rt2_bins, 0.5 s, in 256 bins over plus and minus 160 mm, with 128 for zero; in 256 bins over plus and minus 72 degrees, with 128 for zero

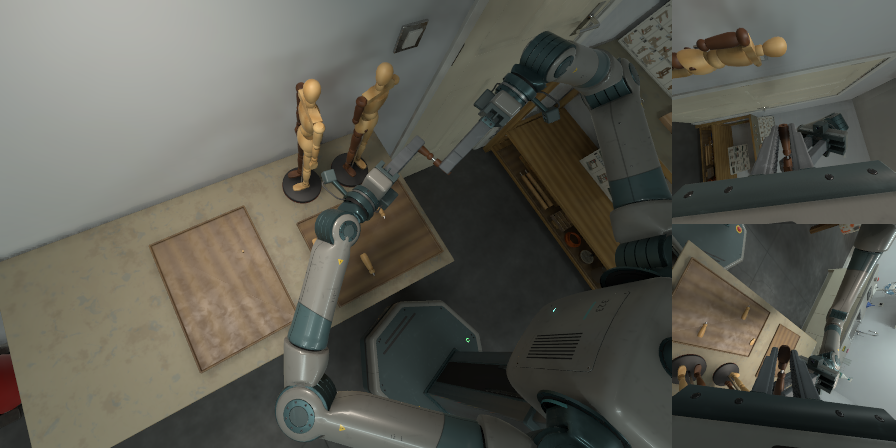R 537 -90 434, 2 72 -69, -7 69 72, 22. L 616 -74 434, 2 -100 4, -4 4 100, 18. Base. Camera 530 405 1028, 14 -35 -93, -73 -66 14

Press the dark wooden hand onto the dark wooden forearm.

0 131 128 128 128 128 128 255 128 128 128 128 128 128 255 128 128 128
